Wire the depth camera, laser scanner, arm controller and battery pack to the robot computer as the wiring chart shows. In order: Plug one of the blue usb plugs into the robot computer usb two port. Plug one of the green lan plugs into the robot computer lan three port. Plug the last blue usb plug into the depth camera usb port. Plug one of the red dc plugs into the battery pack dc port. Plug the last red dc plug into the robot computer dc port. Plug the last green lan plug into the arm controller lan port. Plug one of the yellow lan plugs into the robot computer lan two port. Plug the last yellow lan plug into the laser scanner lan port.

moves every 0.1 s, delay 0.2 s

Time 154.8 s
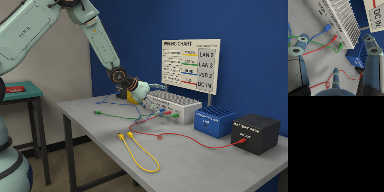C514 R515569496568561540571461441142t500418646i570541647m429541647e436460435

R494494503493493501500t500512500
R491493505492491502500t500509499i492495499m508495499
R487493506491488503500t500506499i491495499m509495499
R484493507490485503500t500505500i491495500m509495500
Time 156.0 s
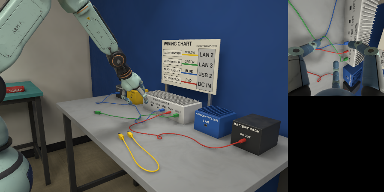C514 R495565504536582545591458503076t500448647i537521647m463521647e429454431

R476503512496481504500t500512500i489494500m511494500
R475505511497482504500t500512500i490494500m510494500
R475505511498482504500t500512500i495497500m505497500
R476505511499481505500t500512500i496498500m504497500
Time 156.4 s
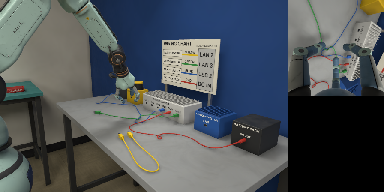C514 R483566509518586548588465531047t500462647i524514647m476514647e428454432

R476506511500481505500t500506500i498499499m502499499
R477507511500482505500t500507497i487493494m513493494
R479507511501482505500t500505500i499499500m501500500
R481508511502482505500t500508497i492495496m509495496
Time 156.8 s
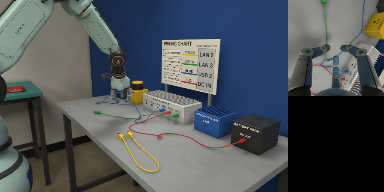C514 R472569514498587549578471555030t500474646i519511646m481511646e429456435

R481508511503482505500t500516493i483490490m517490490
R481509511504481505500t500499501i505503502m495502502
R482510510505482505500
R482510509505482506500
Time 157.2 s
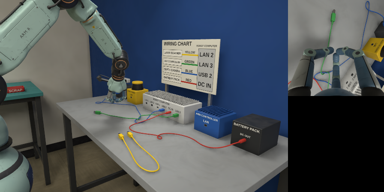C514 R462572519479585548562474574001t500488641i506503640m494503640e432461439

R484509509506483506500i505503502
R486509509507484505500
R488508507507486505500
R491507505507488505500m500501500
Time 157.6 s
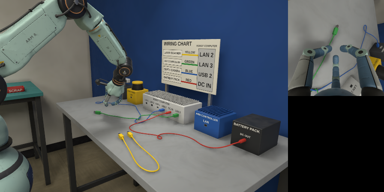C514 R454576523459579546542471586026t500479646i518510646m482510646e437468444

R494507503506491503500
R497505502504494502500
R498502501
hold
